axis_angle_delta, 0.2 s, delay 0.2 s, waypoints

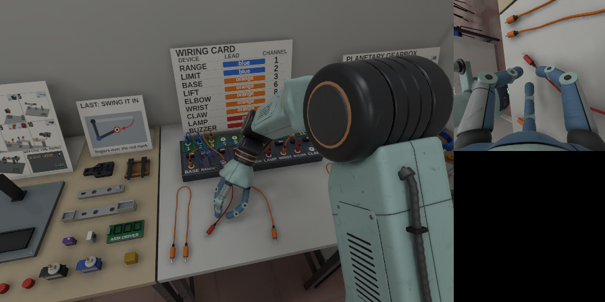R 363 150 47, -49 48 -73, 52 -51 -69, 26, tips 0 -21 146, 18 10 147, -19 11 147. Base. Camera 63 195 598, 68 -13 -72, -19 -98 0

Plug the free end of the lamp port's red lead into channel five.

position: -1.5 2.2 -1.1; rotation: 0.22 -0.92 0.33 0.3; gripper: 1.4; thumb: 0.0 0.3 -0.1; index: -0.4 -0.3 -0.2; middle: 0.4 -0.2 -0.2
base: -0.1 0.0 0.0
